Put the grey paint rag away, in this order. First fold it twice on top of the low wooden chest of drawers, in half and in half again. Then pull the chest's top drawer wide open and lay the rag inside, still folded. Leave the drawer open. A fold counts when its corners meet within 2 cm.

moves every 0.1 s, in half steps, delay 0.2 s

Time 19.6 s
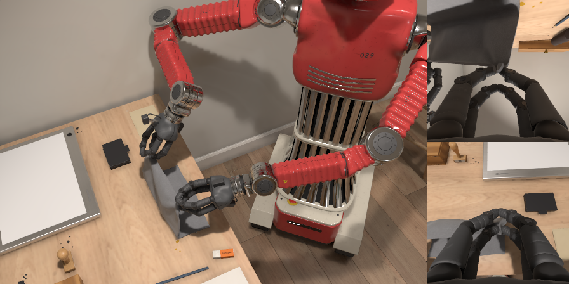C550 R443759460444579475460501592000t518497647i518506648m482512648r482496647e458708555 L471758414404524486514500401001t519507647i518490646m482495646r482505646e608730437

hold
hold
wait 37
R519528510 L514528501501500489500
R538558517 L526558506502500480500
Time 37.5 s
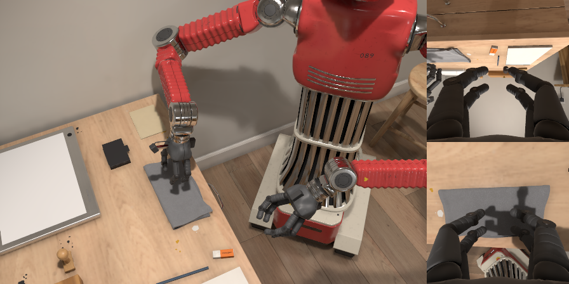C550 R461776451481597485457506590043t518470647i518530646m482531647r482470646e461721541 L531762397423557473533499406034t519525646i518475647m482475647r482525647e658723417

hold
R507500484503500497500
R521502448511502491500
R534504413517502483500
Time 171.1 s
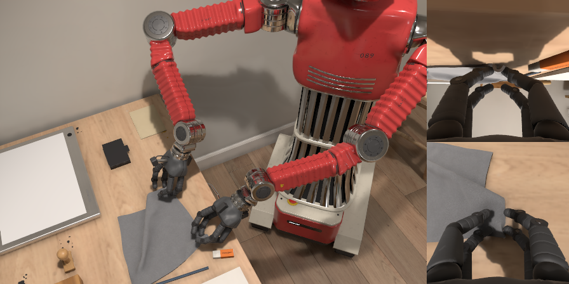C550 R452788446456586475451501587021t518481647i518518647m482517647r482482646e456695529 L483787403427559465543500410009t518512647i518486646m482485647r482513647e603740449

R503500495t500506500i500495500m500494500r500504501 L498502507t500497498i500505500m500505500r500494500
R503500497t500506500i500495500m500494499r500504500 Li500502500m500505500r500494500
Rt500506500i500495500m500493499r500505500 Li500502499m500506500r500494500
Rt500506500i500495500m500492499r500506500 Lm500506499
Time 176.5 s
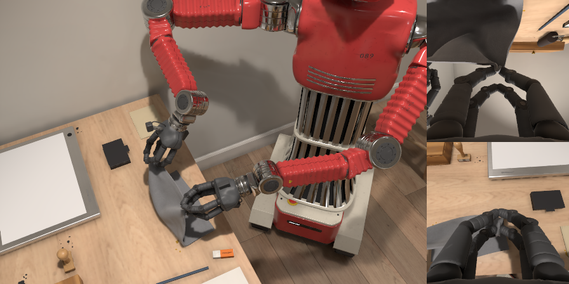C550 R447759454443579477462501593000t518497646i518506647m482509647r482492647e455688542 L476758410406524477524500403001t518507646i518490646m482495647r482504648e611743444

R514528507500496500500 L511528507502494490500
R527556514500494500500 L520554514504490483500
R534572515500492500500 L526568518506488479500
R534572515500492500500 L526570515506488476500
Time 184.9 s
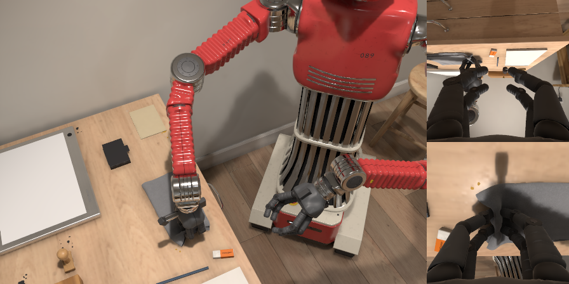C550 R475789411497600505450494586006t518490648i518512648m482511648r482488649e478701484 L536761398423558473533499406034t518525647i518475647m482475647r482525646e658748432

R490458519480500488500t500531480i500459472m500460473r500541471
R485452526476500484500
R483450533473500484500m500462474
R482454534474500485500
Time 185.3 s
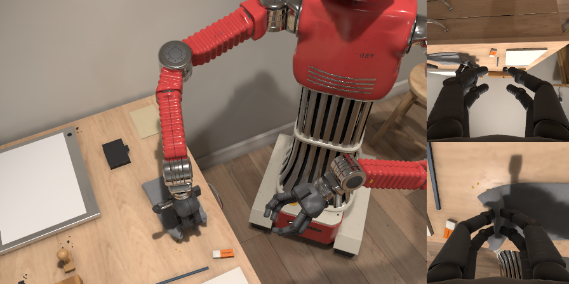C550 R473782414504600492450509586000t518494647i518510646m482509646r482490647e469698495 L536761398423558473533499405034t518525647i518475647m482475647r482525646e658748432

R488472523485500492500
R495488510
R503496500499500498500
hold
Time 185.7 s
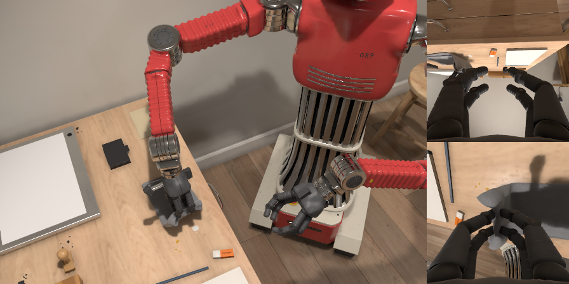C550 R470775419512597478451525584000t518494647i518509646m482508645r482490647e461696511 L536761398423558473533499405034t518525647i518475647m482475647r482525646e658748432

hold
hold
hold
hold
hold
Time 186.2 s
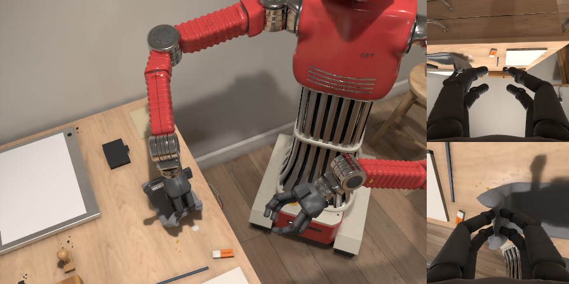C550 R470775419512597478452526584000t518494647i518509646m482508645r482490647e461696511 L536761398423558473533499406034t518525647i518475647m482475647r482525646e658748432

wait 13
Re500516503
Re501532504
R501498502e501538507
Re502540506
Re504542507
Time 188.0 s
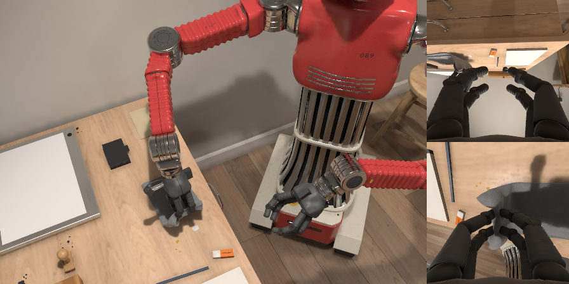C550 R470775419512597478452525584000t518494647i518509646m482508645r482490647e461699512 L536761398423558473533499406034t518525647i518475647m482475647r482525646e658748432

Re505540506
Re507540502
Re508540503
Re510540502
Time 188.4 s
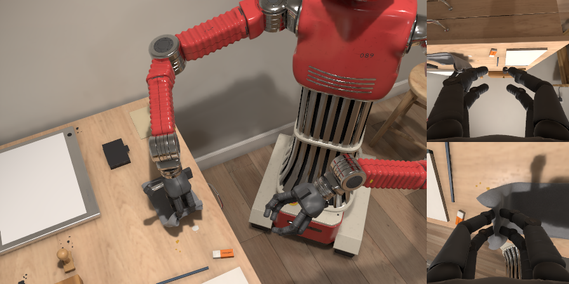C550 R471775419512597478452526584000t518494647i518509646m482508645r482490647e462709514 L536761398423558473533499405034t518525647i518475647m482475647r482525646e658748432

Re511542501
Re514542498
Re516542497
Re517542496
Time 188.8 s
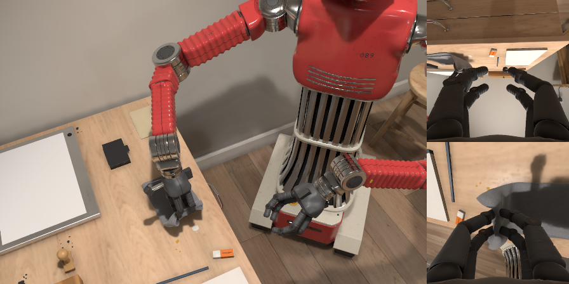C550 R471775419512597478452526584000t518494647i518509646m482508645r482490647e464715514 L536761398423558473533499405034t518525647i518475647m482475647r482525646e658748432

Re519542494
Re520542493
Re522542492
Re525542489
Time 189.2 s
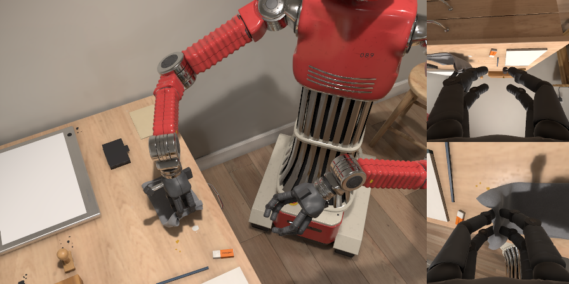C550 R471775419512597478452526584000t518494647i518509646m482508645r482490647e468726513 L536761398423558473533499406034t518525647i518475647m482475647r482525646e658748432

Re528542489
Re531542487
Re532540486
Re534538481
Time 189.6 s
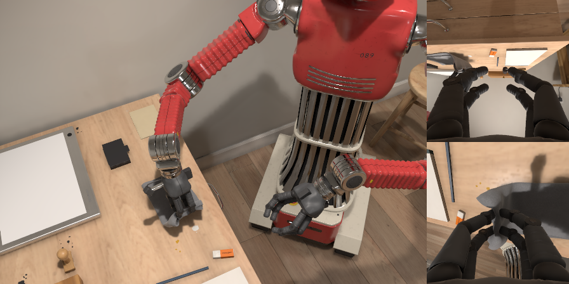C550 R471775419513597478452526584000t518494647i518509646m482508645r482490647e472733512 L536761398423558473533499406034t518525647i518475647m482475647r482525646e658748432

Re536536480
hold
Re512510492
hold
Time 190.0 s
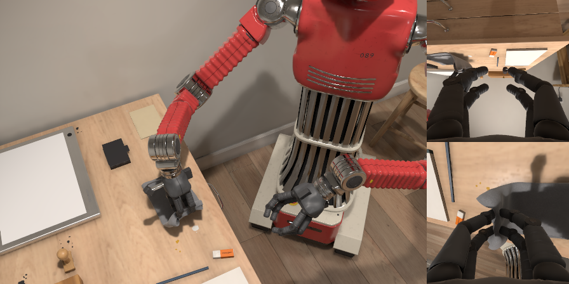C550 R471775419513597478452526584000t518494647i518509646m482508645r482490647e479741509 L536761398423558473533499406034t518525647i518475647m482475647r482525646e658748432

hold
hold
hold
hold
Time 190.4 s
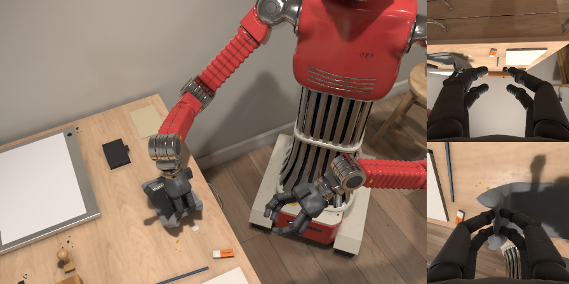C550 R471775419512597478452525584000t518494647i518509646m482508645r482490647e481742508 L536761398423558473533499406034t518525647i518475647m482475647r482525646e658748432

hold
R490484519489500493500
R479472537478500487500
R472468547474500485500
R473474549474500485500
R472482550473500484500
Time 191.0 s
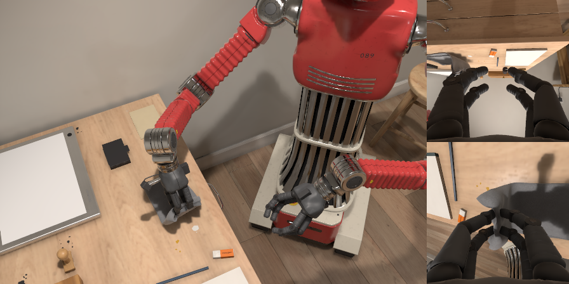C550 R468772423518593468453536581000t518494647i518509646m482508645r482490647e478744518 L536761398423558473533499405034t518525647i518475647m482475647r482525646e658748432

R472488553473500484500e501524572
R472494553474500485500r500541471
R472500553474500485500
R469508553473500484500m500464476
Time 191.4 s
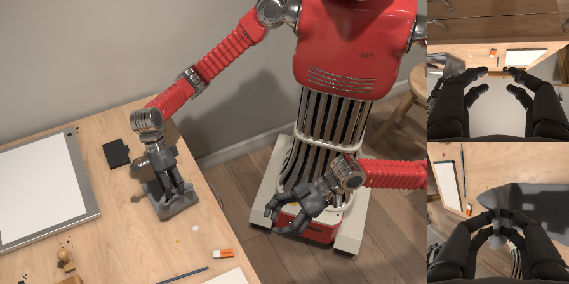C550 R463768432526585454458553573000t518494647i518509646m482507645r482490648e477747530 L536761398423558473533499405034t518525647i518475647m482475647r482525646e658748432

R472514550473500484500
R472522547474500485500
R474528546474500485500
R475534545473500484500
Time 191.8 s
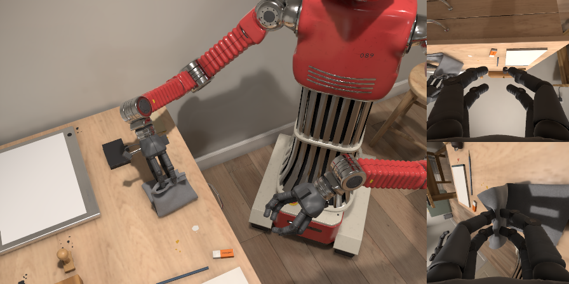C550 R457770442535571438465571561000t518494647i518509646m482507644r482489648e480752543 L536761398423558473533499405034t518525647i518475647m482475647r482525646e658748432

R478536542474500485500e533528517
R483534533477500488500r500542470
R487530524481500490500
R492524518485500492500
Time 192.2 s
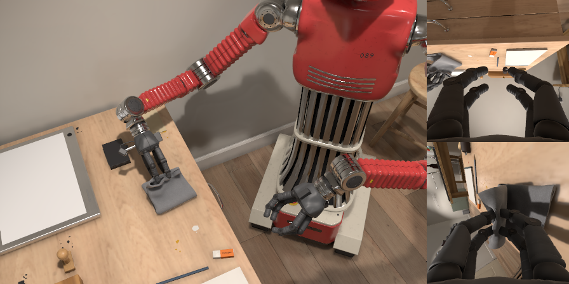C550 R451777452542552426474586545000t518494647i518509646m482506644r482489648e487758550 L536761398423558473533499405034t518525647i518475647m482475647r482525646e658748432

R495518512489500493500
R498508507495500497500
R500500503
hold
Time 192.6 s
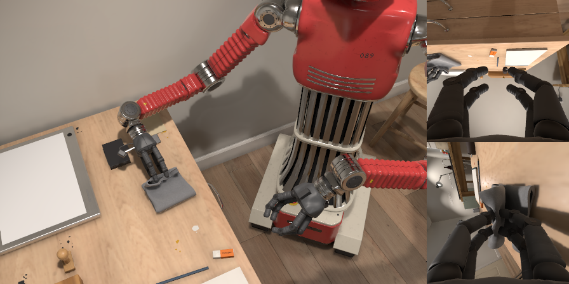C550 R449782455545542421479591536000t518494647i518509646m482506644r482489648e489760550 L536761398423558473533499406034t518525647i518475647m482475647r482525646e658748432

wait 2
Rt501525484i500466478m500470481r500538474
R498494501t500508493i500485491m500488494r500519488
Rt500488499i500509500m500512502r500494497
R500494503t500481500i500518501m500521503r500486498
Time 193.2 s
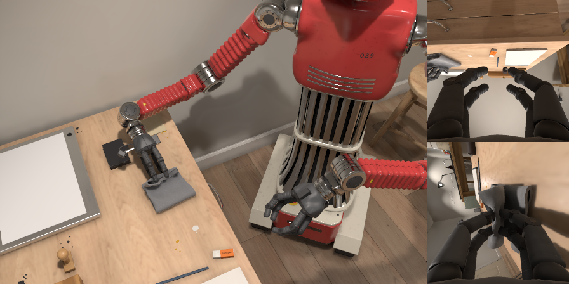C550 R449782455545542421479591536000t518493647i518509646m482506644r482488648e489760550 L536761398423558473533499406034t518525647i518475647m482475647r482525646e658748432

R500494503t501480501i500521502m500523503r500484499
R500494503t501488500i500514501m500515501
R500494503t500497500i500505500m500505500r500495500
R500494503t500501500m500499500
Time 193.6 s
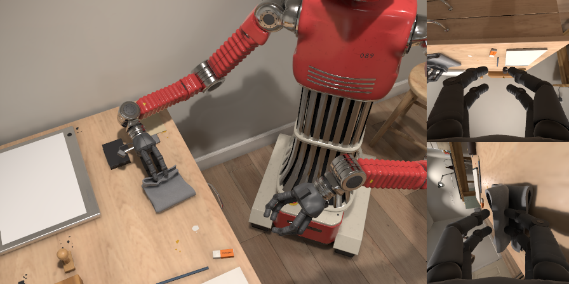C550 R449782455545542421479591536031t518475647i518523646m482523646r482477646e489760550 L536761398423558473533499406034t518525647i518475647m482475647r482525646e658748432

R500494503i500499500r500501500
R500494503t500501500
R500494503
R498494507
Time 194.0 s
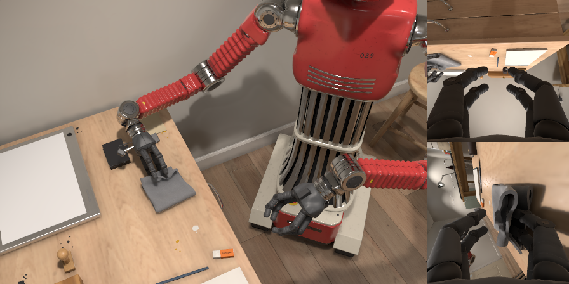C550 R449781455545542421479591536039t519473647i518528646m482527647r482472646e489760550 L536761398423558473533499406034t518525647i518475647m482475647r482525646e658748432

R486492527
R473488549
R467482557503500500500
R472476553507498505500
